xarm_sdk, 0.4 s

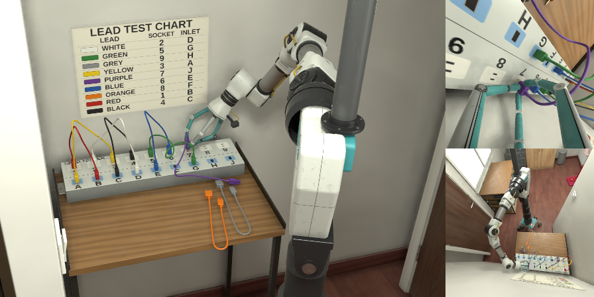R 405 -717 897, 59 23 -78, 69 36 63, 13, tips 0 -5 196, 16 7 199, -16 6 198. Base. Camera 100 1110 2116, 9 -83 -56, -99 -12 3
arm.set_servo_cartesian([404.8, -716.5, 896.8, 141.0, 2.8, 115.1])
arm.set_gripper_position(65)
arm.move_thumb(0.0, -4.9, 195.6)
arm.move_index(15.9, 7.0, 198.5)
arm.move_middle(-15.9, 6.2, 198.3)
base.move(0.0, 0.0, 0.0)

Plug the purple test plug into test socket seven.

arm.set_servo_cartesian([405.1, -714.9, 890.4, 146.9, 2.7, 115.4])
arm.set_gripper_position(106)
arm.move_thumb(0.0, 3.2, 191.8)
arm.move_index(-24.2, -5.1, 180.5)
arm.move_middle(23.3, -6.0, 180.2)
base.move(0.0, -0.1, 0.0)
